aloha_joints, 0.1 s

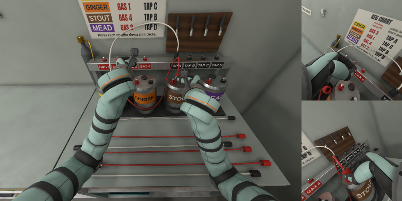R joints 47 10 -16 127 13 -109 142, 597 -134 279, 82 49 -29, 51 -86 -2, 13, tips 13 26 103, 19 52 105, 4 52 104. L joints 59 6 -16 116 13 -106 140, 630 40 330, 78 -56 -26, -59 -81 -2, 0, tips 14 -42 100, 18 -47 104, 4 -43 102. Torso joints 174. Base. Head 0 32. Camera 216 -20 532, 70 1 -71, 0 -100 -2
[1.024, 0.099, -0.272, 2.032, 0.230, -1.845, 2.451, 0.00, 0.014, -0.042, 0.100, 0.018, -0.047, 0.104, 0.004, -0.043, 0.102, 0.821, 0.169, -0.273, 2.219, 0.219, -1.910, 2.477, 0.16, 0.013, 0.026, 0.103, 0.019, 0.052, 0.105, 0.004, 0.052, 0.104, 0.174, 0.000, 0.000, 0.000, -0.001, 0.557]

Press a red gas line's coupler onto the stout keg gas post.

[1.002, 0.127, -0.279, 2.053, 0.237, -1.821, 2.431, 0.00, 0.013, -0.036, 0.104, 0.018, -0.046, 0.105, 0.004, -0.044, 0.105, 0.814, 0.177, -0.261, 2.236, 0.241, -1.913, 2.459, 0.00, 0.019, 0.060, 0.084, 0.016, 0.029, 0.093, 0.004, 0.042, 0.100, 0.174, 0.000, 0.000, 0.000, -0.001, 0.558]
